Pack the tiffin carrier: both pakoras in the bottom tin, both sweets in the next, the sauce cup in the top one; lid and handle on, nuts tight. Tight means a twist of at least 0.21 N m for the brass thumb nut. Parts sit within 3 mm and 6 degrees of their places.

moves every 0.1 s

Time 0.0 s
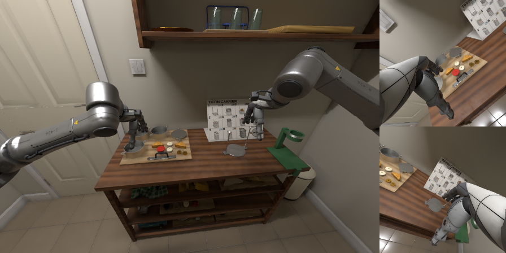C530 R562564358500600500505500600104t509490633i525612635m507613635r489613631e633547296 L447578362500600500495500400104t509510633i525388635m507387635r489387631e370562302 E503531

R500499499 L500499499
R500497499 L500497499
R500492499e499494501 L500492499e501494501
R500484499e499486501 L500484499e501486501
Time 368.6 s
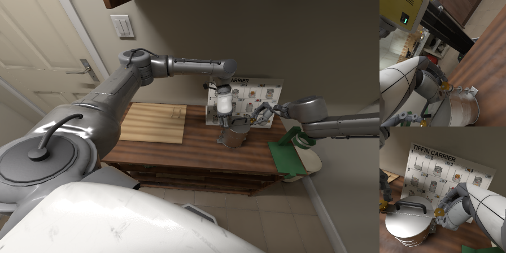C551 R584620360466594504513500599019t516532634i526569636m507565635r489547560e633521269 L544620355534594495516500599020t516468634i526432635m507432635r489453560e453554361 E525551

Rt500499500i500501500m500501500 Lt500501500i500499500m500499500
hold
Rt500500499i499501499m500501499 Lt500500499i500499500m500499500
Rt500500499 Lt500501500i500499500m500499500
Rt499496500i499504500m500504500 Lt499504500i500496500m500496500
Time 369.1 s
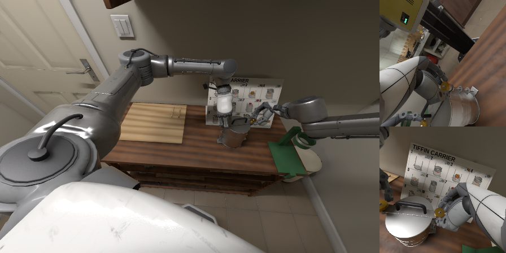C551 R584620360466594504514500599023t515530633i525571635m507567634r489547560e633521269 L545620355534594495516500599025t515471634i526430635m507429635r489453560e453554361 E525551

Rt499492500i500508500m500511500r500498505 Lt499508500i499490500m500492500r500502505
Rt498490501i501510500m500514501r500497507 Lt498509500i499488500m500490500r500503507
Rr500497507 Li500492500m500492500r500503507
Rr500499506 Lr500501506
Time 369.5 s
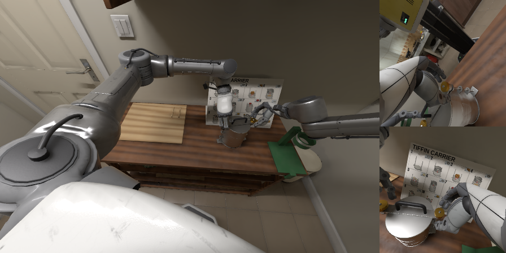C551 R584620360466594504514500599045t514520634i526581635m507581635r489544567e633521269 L545620355534594495516500599045t514479634i526418635m507419635r489456567e453554361 E525551

Rt500499500
Rr500500503 Lr500500503
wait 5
Rt500498500i500502500m499502500 Lt500502500i500498500m500498500
R498499499501502500500
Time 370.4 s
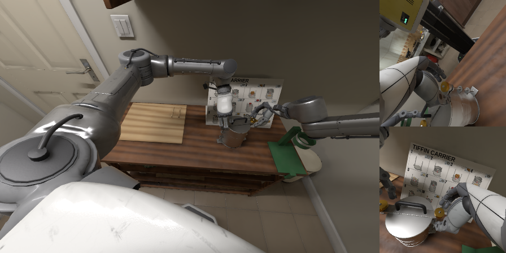C551 R584620360466594504514500599047t513519634i526582635m507582635r489544571e633521269 L545620355534594495516500599047t513481634i526418635m507418635r489456571e453554361 E525551

R497499499
Rm500501500
hold
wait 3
R499495499 L499495499
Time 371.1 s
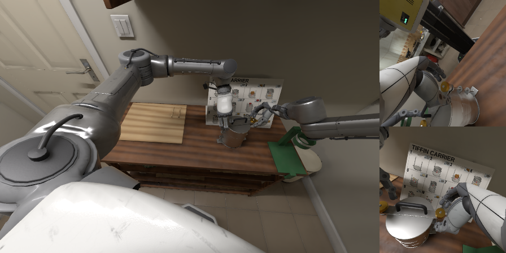C551 R583620360466594506515500599050t513518634i526584635m507584635r489544571e633522269 L545620355534594495516500599050t513482634i526416635m507416635r489456571e453554361 E525551

R499487499 L499488499
R500480499 L499480499
R501474499 L498474498
R504470499 L495470498
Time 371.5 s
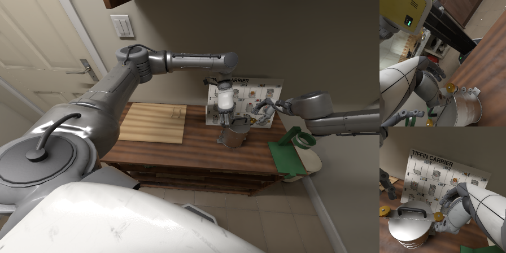C551 R584613360466594506515499599050t513518634i526584635m507584635r489544571e632515268 L544613354534594495516500599050t513482634i526416635m507416635r489456571e452550361 E525551

R509467500 L489468497e491482501
R516466502e493483498 L482466496e485479500
R523466502e489470493 L476466496e480480499
R523469501e486471496 L476470496
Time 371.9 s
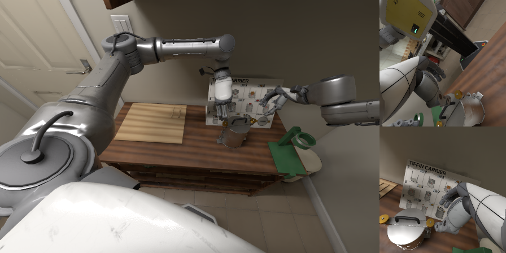C551 R590599361466594506515499599050t513518634i526584635m507584635r489544571e630503263 L538599353534594495516499599050t513482634i526416635m507416635r489456571e445542361 E525551

R518477500e489478497 L481477497
R511485501 L488485498
R505494500 L495493498
L499498499500500501500
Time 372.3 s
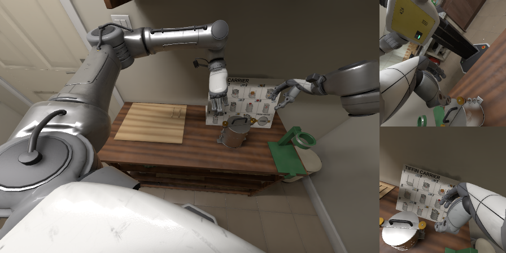C551 R596592361466594506515499599050t513518634i526584635m507584635r489544571e627497261 L532592353534594495516500599050t513482634i526416635m507416635r489456571e439538360 E525551

R500500499
hold
hold
hold
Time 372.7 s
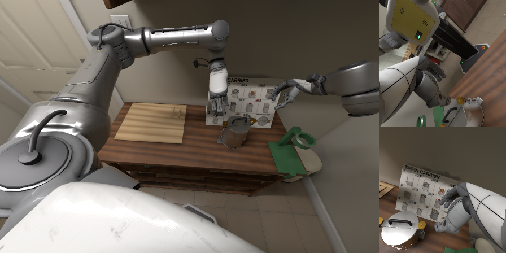C551 R596592361466594506515500599050t513518634i526584635m507584635r489544571e627497261 L532592353533594495516500599050t513482634i526416635m507416635r489456571e440538360 E525551

hold
hold
hold
hold
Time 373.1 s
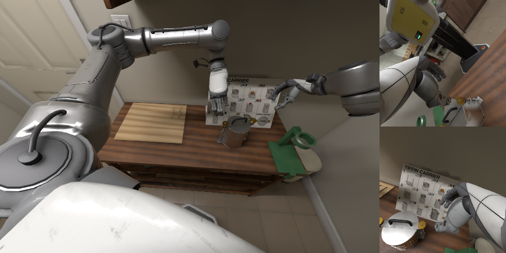C551 R596592361466594506515500599050t513518634i526584635m507584635r489544571e627497261 L532592353533594495516500599050t513482634i526416635m507416635r489456571e440538360 E525551

hold
hold
hold
hold
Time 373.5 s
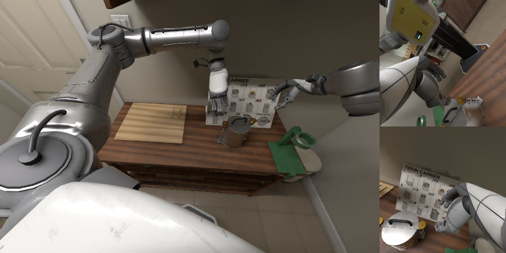C551 R596592361466594506515500599050t513518634i526584635m507584635r489544571e627497261 L532592353533594495516500599050t513482634i526416635m507416635r489456571e440538360 E525551

done
